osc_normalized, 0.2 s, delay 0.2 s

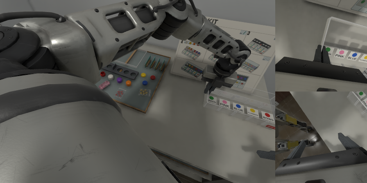R 351 -112 943, -4 50 -86, 100 8 0, 110. L 563 131 871, 0 1 -100, 47 -88 -1, 3. Base. Head 50 53. Camera 88 57 1343, 39 46 -80, 77 -64 0

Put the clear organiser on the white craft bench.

[0.000, 0.000, 0.000, 0.000, 0.000, 0.000, -1.00, -0.193, 0.170, 0.001, 0.000, 0.000, 0.000, 1.00, 0.000, 0.000, 0.000, 0.000, 0.000]
